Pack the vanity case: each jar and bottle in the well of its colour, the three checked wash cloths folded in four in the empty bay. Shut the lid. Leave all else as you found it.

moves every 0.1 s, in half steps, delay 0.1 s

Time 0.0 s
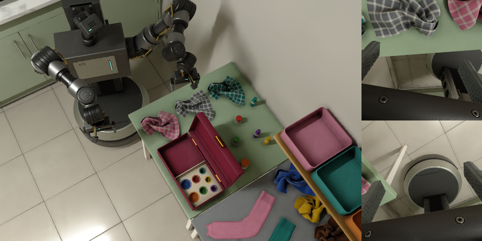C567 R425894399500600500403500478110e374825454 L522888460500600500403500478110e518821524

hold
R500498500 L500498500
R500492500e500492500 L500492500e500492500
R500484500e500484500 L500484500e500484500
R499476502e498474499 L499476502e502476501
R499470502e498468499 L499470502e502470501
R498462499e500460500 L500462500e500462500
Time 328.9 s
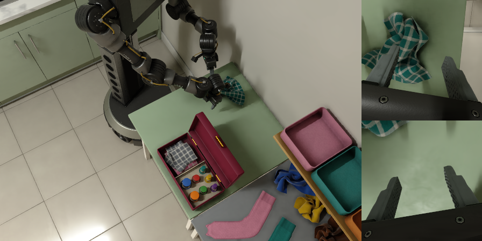C567 R556925456495600501561504421060e486852458 L559916497516595474480529594060e514872571

Re522478476
R501500498e524474473
Re523474474
hold
R498498499
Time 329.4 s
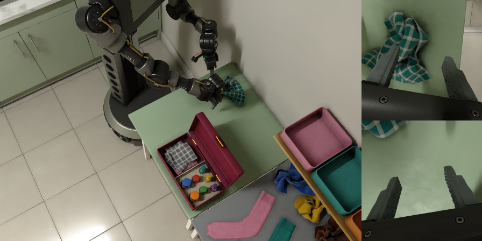C567 R557925456495600501561504421060e490847453 L560916497516595474480529594060e514872571

Re505494496
hold
hold
hold
B500500504
B500500516
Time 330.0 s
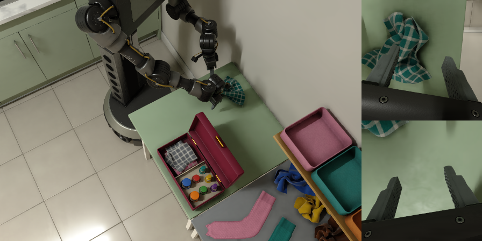C567 R556925456494600501561504421060e492846452 L560916497516595474480529594060e514872571

B500500533
R502500504 L501500503 B500500547
B500500549
B500500541
B500500525
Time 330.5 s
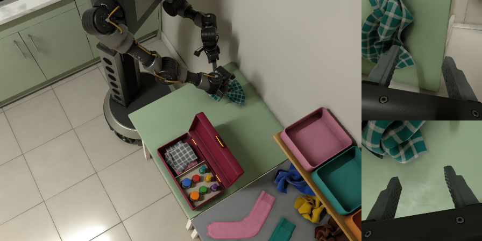C567 R565925469494600501570504429060e501845457 L563916510519595476469529590060e509872578

hold
R497500493
hold
hold
hold
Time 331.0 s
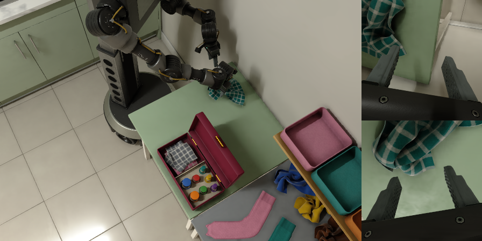C567 R568925473494600500573504432060e505846459 L564916515520595476465529589060e507872581

hold
hold
hold
R499506497500498500500
R498514496500494500495
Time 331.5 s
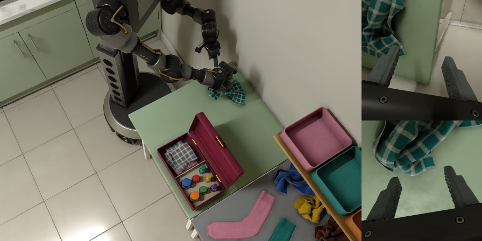C567 R568925474494600500573504432060e505846459 L564916515520595476465529589060e507872581

R496524495500492500500
R496532495500490500500
R497534493500490500500
R498532496500492500500
R498528499
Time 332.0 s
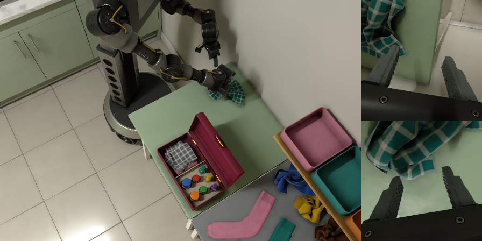C567 R567932472494600500578505438055e506844459 L564916515520595476465529589060e507872581

R500526500
R500524500
R500522500
R500516500
R500510500
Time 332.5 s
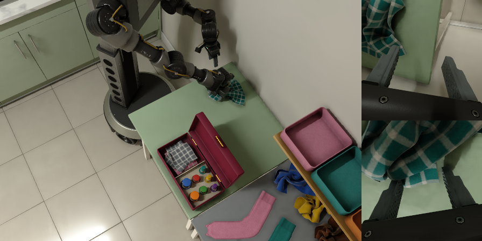C567 R567938472494600500579505439055e509841462 L564916515520595476465529589060e507872581

R500504500
hold
hold
R500504500500500500494
hold
hold
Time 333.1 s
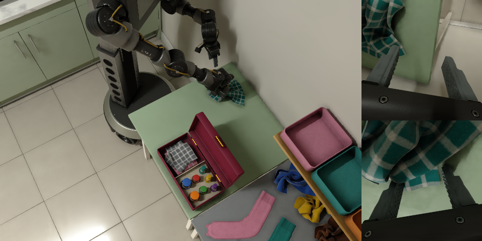C567 R567939472494600500579505439055e510840463 L564916515520595476465529589060e507872581

hold
R498504499500500500495
hold
R498504499500500500497
hold
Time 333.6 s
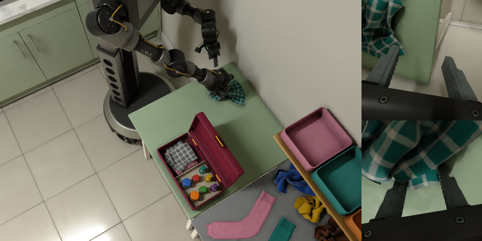C567 R567939472494600501579505439042e510840463 L564916515520595476465529589060e507872581

hold
hold
R501504498498500499497
hold
R500504500498500499497
R498504499
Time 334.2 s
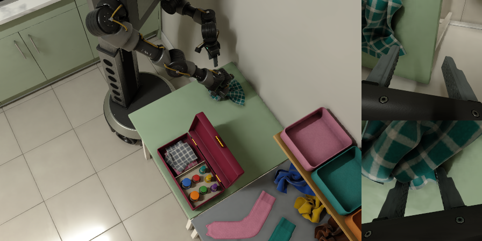C567 R567939472494600500579505439039e510840463 L564916515520595476465529589060e507872581

R498504499500500500496
hold
hold
hold
R499506497498500499495
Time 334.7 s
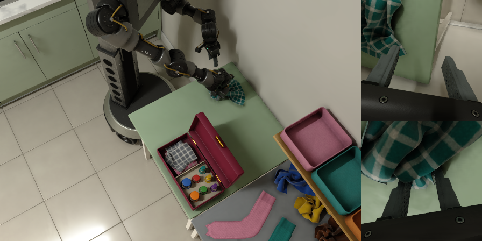C567 R567939472494600501579505439033e510840463 L564916515520595476465529589060e507872581

hold
R498506499500500500497
hold
R500506500498502499496
hold
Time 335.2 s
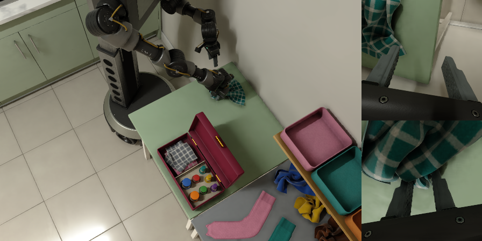C567 R567939472494600501579505439026e510840463 L564916515520595476465529589060e507872581

R498506499
R498506499499500502500
R498506499499500502494
hold
hold
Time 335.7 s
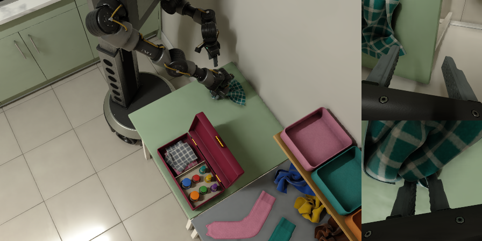C567 R567939473494600500579505439017e511840463 L564916515520595476465529589060e507872581

hold
R498506499500500500494
hold
hold
hold
R497506498498500499496
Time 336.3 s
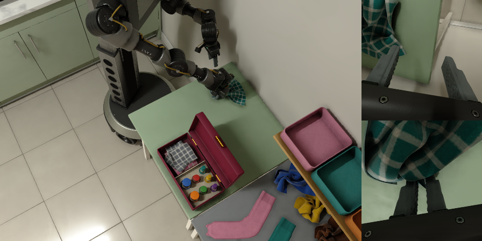C567 R567939473494600500579505439012e511840463 L564916515520595476465529589060e507872581

hold
hold
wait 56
R497504498
hold
R498502499
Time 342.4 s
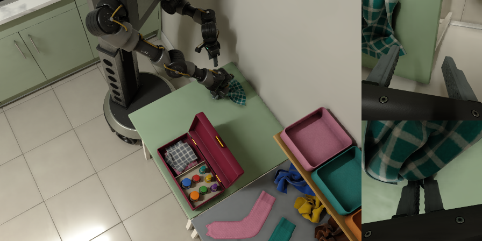C567 R567939472495600500579504439008e510841463 L564916515520595476465529589060e507872581

R497500501
R496498499
R496494499500502500495
R494490498501502498500
R490488498502502497500
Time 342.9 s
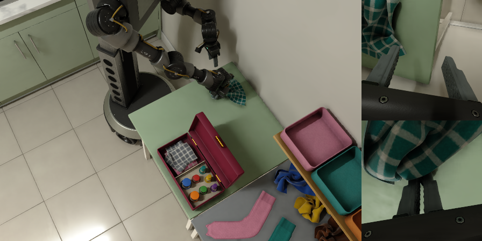C567 R567939472494600500579504439007e509842462 L564916515520595476465529589060e507872581

R485486497501502496500
R482486497499502494500
R485486497499502494500
R487488498
R491492499499500497500
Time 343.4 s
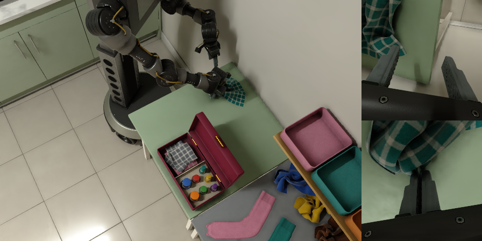C567 R563935471499600500578501437003e499850456 L564916515520595476465529589060e507872581

hold
hold
hold
hold
R496500499500502500500
R493498500500504500500
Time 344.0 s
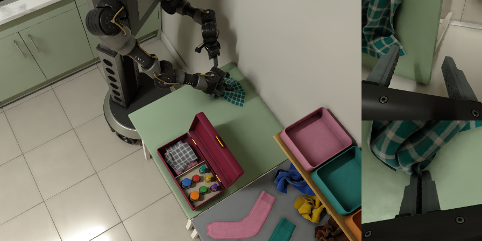C567 R562934472500600500578500437003e497851455 L564916515520595476465529589060e507872581

R484498501501506498500
R479496502501510498500
R469498503502514497500
R465496505501516496500
R461496504501518496500
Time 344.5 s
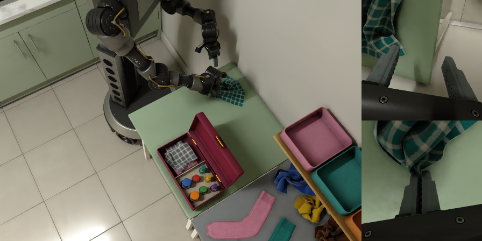C567 R558933472501600501573499432003e491856455 L564916515520595476465529589060e507872581

R462494503499518497500
R460496501499518497500
R459496503499518497500
R459498503501518496500e449522506
R459496503501516496500e451520505
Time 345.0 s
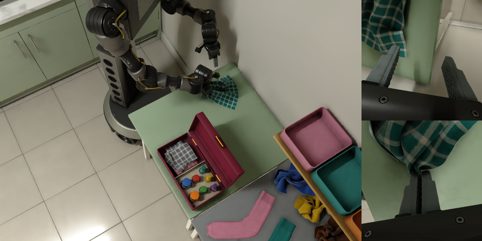C567 R547932473505600500560497420003e477864457 L564916515520595476465529589060e507872581

R459498503501514496500
R459500503501514496500
R460500501501514496500
R460500501502514497500
R460500501501512498500
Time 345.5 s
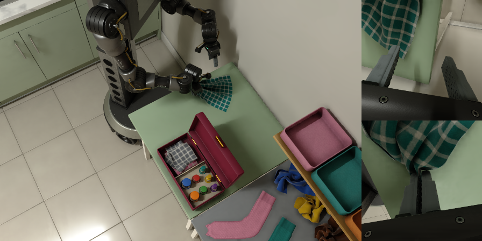C567 R536931474510600500549495413003e463869458 L564916515520595476465529589060e507872581

R459500503499512497500
R460500501501512496500
R462500503501510496500
R467500502502510497500
R474500502501508498500
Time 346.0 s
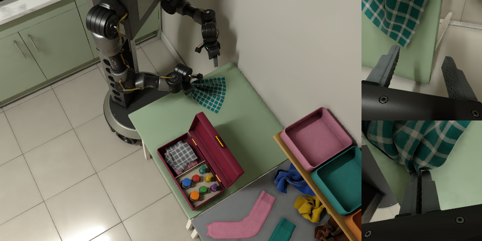C567 R527931474512599499541494409003e451871459 L564916515520595476465529589060e507872581

R481502499501506498500
R488502499
R496500499
hold
hold
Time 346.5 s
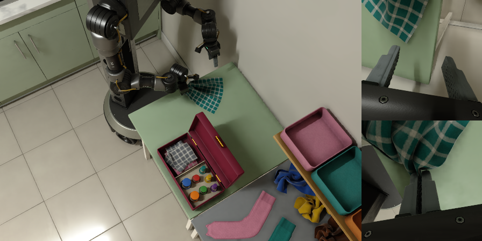C567 R523931474514599500537495407003e446872458 L564916515520595476465529589060e507872581

hold
R500500500500502500514
R500502500500502500504 L500500500500498500500
R500502500498500499506
R500504500 L501500498502496501500
R500504500500500500512 L501502498
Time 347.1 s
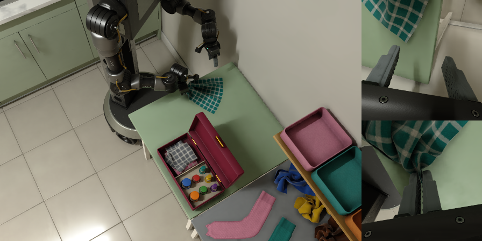C567 R523932474514599499536494407005e446872457 L564916515520595477464529589060e507872581

R500504500 L501502498502496501500
R500504500500500500506 L501502498500496500500
R500502500 L501502498500496500500
R502498501500498500508 L502502497502494501500
R503490499500496500500 L503504495502488504500
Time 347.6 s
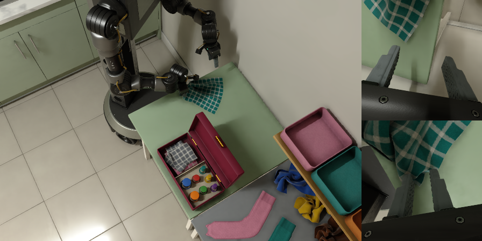C567 R523933474514599499536494407029e446871455 L565917514520596478461528588060e508872582

R504482498500494500508 L505506493504484505500
R508474496500490500500 L506508492504478505500
R511468495499488502506 L507508490505474506500
R516470491498486503500 L507510490504470508500
R521474488498486503504 L508510489504470508500
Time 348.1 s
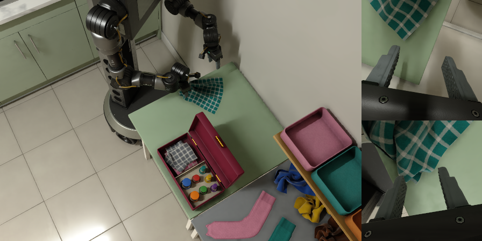C567 R525927473513599500543494410045e447872464 L566919512519597486444523580060e512872579

R529482483498484506500 L508512489504470508500
R533488481500484507503 L509510487503468509500
R538494480499484509500 L507512486503468509500
R539498479499484509503 L506512487503470509500
R540498477499482509500 L506510487502470508500
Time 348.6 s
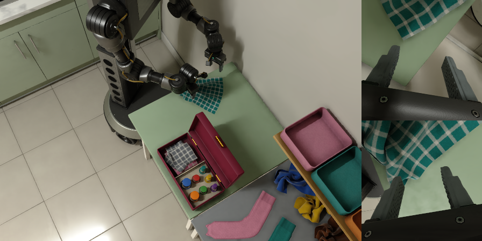C567 R533923469508600501556496417055e459870473 L568922509514599494423515561060e516870573

R540500477499482509500 L506510487502468508500
R540500477499482509500 L509510487502468508500
R542500478499480509505 L507510486500468510500
R545504478499480509500 L507510486500468510500
R545506478497480508500 L506510485499470509500
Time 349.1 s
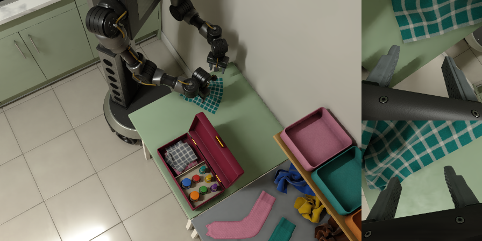C567 R543924463499600501570501428060e474866467 L570925506506600497407507537060e519869567

R544510475498478506500 L506512487499470509500
R546510476499476504500 L506510485498468510500
R546512476498478503500 L507510486498470510500
R546512479498478503500 L506510487497472508500
R538512480498480503500 L505508489498476506500
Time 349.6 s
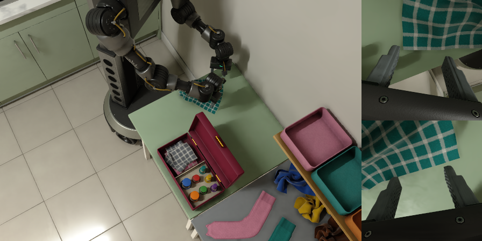C567 R555927457494600498582504443060e489857453 L572928502498600497401499510060e520867560

R531508483499484502500 L504506491497480505500
R521506490500490500500 L502504494498486503500
R515502493500494500500 L501502496499490502500
hold
hold
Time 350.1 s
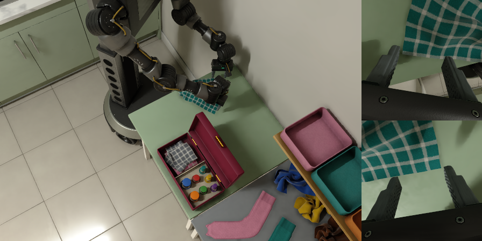C567 R561929453492600496588505452060e499849449 L573929500495600495400495496060e521866557

hold
hold
R500506500 L500506500
R500514500 L500512500
R500524500 L502522501
R500530500 L504530501
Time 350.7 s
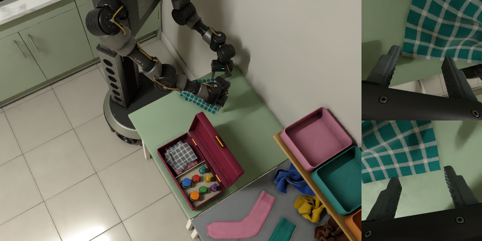C567 R562930453492600496588505452060e499848449 L573931500495600495400495496060e522866557

R500532500 L504534501
R498530499 L503532499
R498526499 L500526500
R500520500 L499520502
R500514500 L499514502
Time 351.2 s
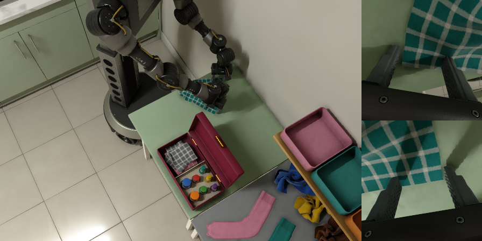C567 R561938453492600496588505452060e501847450 L573938500495600495400495496060e525865558

R500508500 L500508500
R500504500
hold
hold
R500504500500500500494 L500504500500500500495
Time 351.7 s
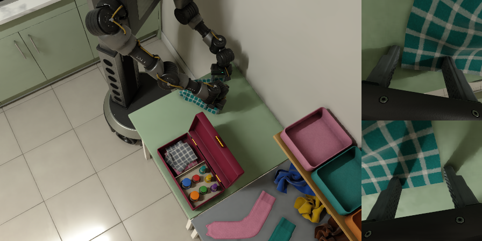C567 R561939453493600496588504452060e502846450 L573940500496600495400496496059e525865558

hold
hold
hold
hold
R499504502501500503494 L498502499501500503494
hold
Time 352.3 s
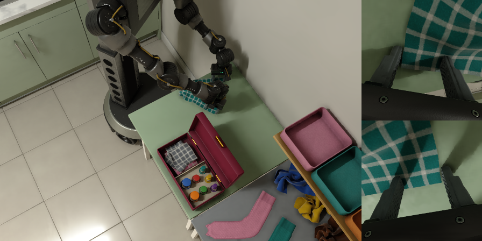C567 R562939453493600496588504452053e502846450 L573940500497600495400496496054e525865558

L498502499499500502497
hold
hold
hold
R496504502502498501494 L498502499501500503496
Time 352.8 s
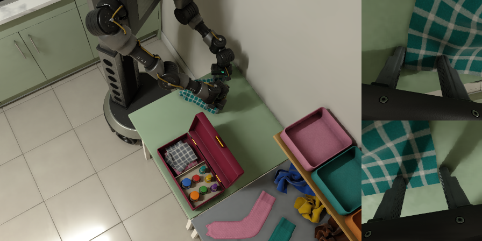C567 R562939453493600495588504452048e503846451 L573940500496600495400496496046e525865558

hold
hold
hold
R496502502501500503494 L498502499500502500494
hold
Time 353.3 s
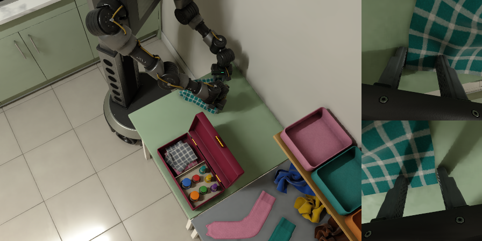C567 R562939453493600496588504453037e502846450 L573940500496600495400495495037e525865558

hold
L498502499
hold
L498502499499500502497
L498502499499500502496
hold
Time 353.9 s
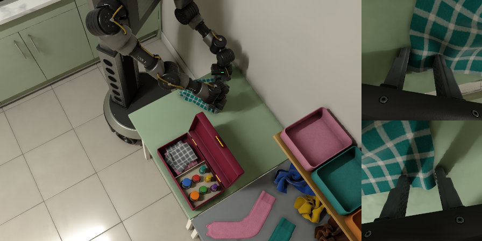C567 R562939453493600496588504453037e503846451 L573940500496600495400495496033e525865558

L498502499500500500503
R496504502502500501493 L498502499500500500497
hold
hold
hold
R496502502500500500494 L500502500499500502494
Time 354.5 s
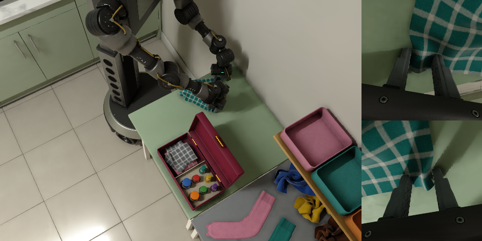C567 R562939453493600496588504452030e503846450 L573940500496600495400496496030e525865558

hold
R497502501502500501497
R500502500501500503490
hold
R500502500500500500509 L500502500500500500500
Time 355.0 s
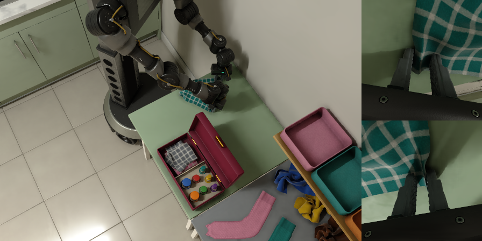C567 R561939453492600496588505452014e503846450 L573940500495600495400495496024e525865558

hold
hold
R503502499500500500495 L500502500500500500494
hold
hold
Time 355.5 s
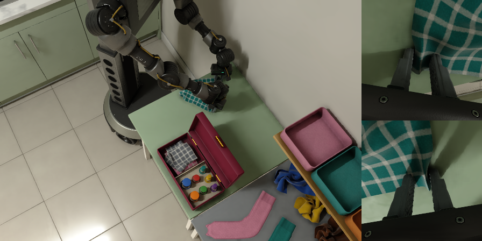C567 R561939453493600496588505453023e503846451 L573940500496600495400495496024e525865558

hold
R500502500
hold
R500502500500500500494 L501502498500500500494
hold
hold
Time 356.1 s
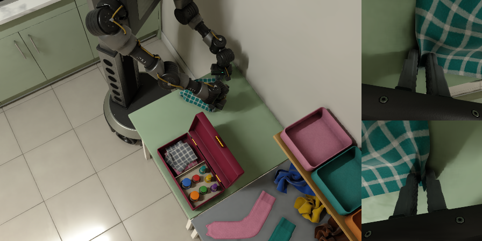C567 R561939453492600496588505453013e503846451 L573940500495600495400495496013e525865558

hold
R500502500500500500496 L502502501500500500496
hold
R500502500500500500497
hold
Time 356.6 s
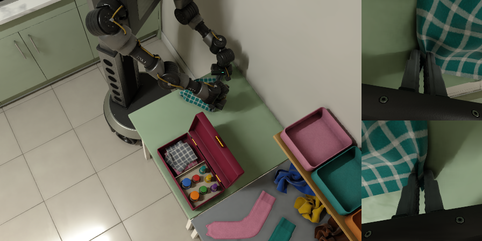C567 R561939453492600496588505453004e503846451 L573940500495600495400495496008e525865558

L500502500
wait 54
Le489502495
hold
Le484502489
hold
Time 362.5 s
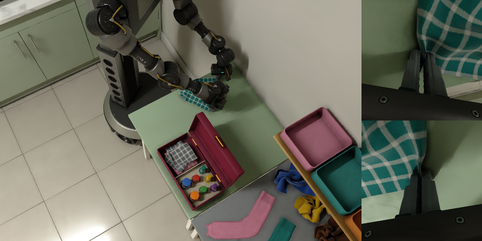C567 R561939453492600496588505453003e503846450 L573940500495600495400495496007e524865557

hold
hold
L500500500
R500500500 L500498500
R500498500 L500496500500500500495
R497494501499500497500 L500492500499502497500
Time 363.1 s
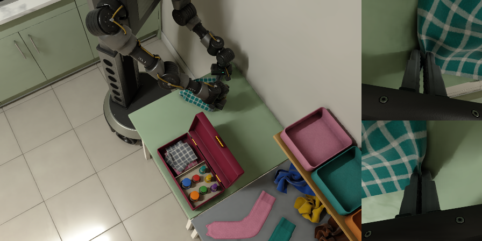C567 R561939453492600496588505453003e503846450 L573940500495600495400495496007e522865556

R495486504499500494500 L500486500498504496500
R488480506500500493500 L496478502497506493500
R483472507501500488500 L494468501497510491500
R477466508500502486500 L492462502495514489500
R473458511501502484500 L492456502493516485500
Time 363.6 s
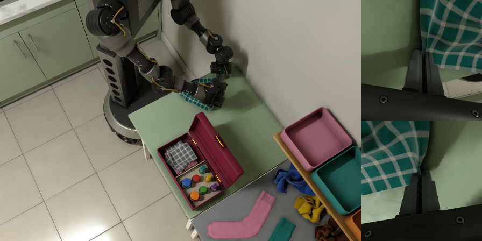C567 R560935454498600496588500453003e494852448 L573935500500600493400500501003e520867559

R470456511501500481500 L489452502493518485500
R469456510501502481500 L487450501493520485500
R465456508500504483500 L487452501493520485500
R464456507501504484500 L487456498493520485500
R461458504500506486500 L489458495493522485500
